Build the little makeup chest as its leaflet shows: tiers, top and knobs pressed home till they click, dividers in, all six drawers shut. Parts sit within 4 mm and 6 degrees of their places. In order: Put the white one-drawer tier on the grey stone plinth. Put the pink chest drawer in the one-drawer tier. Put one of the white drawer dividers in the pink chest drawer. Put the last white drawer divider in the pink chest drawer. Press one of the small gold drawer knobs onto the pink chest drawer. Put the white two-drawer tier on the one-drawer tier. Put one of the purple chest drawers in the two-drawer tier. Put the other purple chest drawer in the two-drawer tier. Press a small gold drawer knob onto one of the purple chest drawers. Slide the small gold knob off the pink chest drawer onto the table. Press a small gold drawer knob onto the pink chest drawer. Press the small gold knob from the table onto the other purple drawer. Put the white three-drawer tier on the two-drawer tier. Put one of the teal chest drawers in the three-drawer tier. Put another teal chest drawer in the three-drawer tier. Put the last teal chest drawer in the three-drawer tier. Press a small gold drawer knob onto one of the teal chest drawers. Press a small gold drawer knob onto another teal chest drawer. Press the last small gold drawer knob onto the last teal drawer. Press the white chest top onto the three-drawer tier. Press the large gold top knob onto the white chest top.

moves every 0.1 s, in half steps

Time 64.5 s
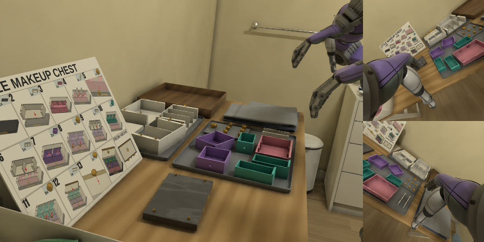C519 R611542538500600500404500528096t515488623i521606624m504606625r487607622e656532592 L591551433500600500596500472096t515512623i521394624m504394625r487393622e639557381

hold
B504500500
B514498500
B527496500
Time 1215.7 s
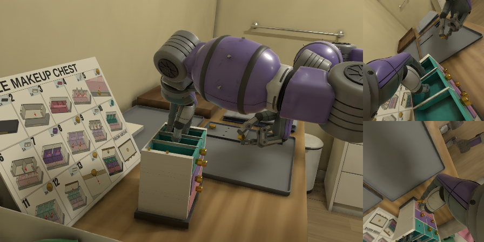C519 R546576454409539486540590486003t516533624i516558626m506544566r490542559e620533521 L506573435488599503478500402024t515473624i521434625m504434625r487433622e568531379

R477500474515472514500
R477498474513474513500
R477498474513472513500
R477500474515472514500
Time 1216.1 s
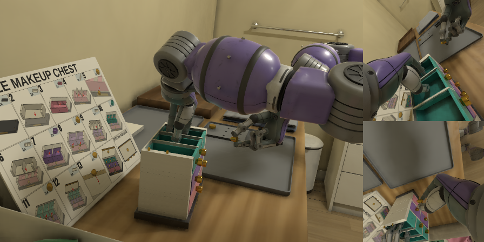C519 R541575448410532471532595503003t516533624i516558626m506544566r490542559e617533518 L506573435488599502478500402024t515473624i521434625m504434625r487433622e568531379

R477500476515472516500
R475498476513472515500
R475500474513474513500
R477500476512476511500
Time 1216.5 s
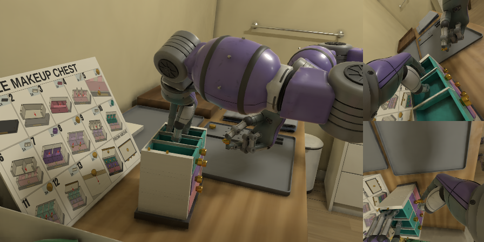C519 R535575442414526456520596519003t516533624i516558626m506544566r490542559e614533515 L506573435488599502478500402024t515473624i521434625m504434625r487433622e568531379

R476500480510480510500
R476500486508486508500
R478500489505490505500
R479502493
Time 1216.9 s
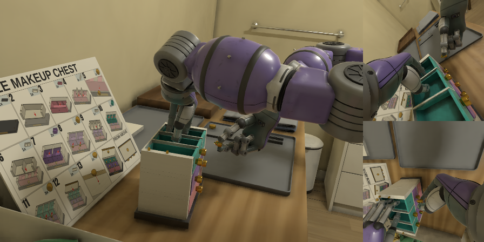C519 R531575438418524448511596527003t516533624i516558626m506544566r490542559e612532512 L506573435488599502478500402024t515473624i521434625m504434625r487433622e568531379

R480504497
R486502499500500500500
R490500500
hold
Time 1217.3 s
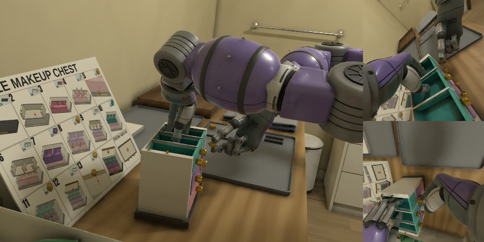C519 R527576438419524447511596527003t516533624i516558626m506544566r490542559e610533510 L506573435488599503478500402024t515473624i521434625m504434625r487433622e568531379

hold
hold
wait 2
R498500500
R496500501
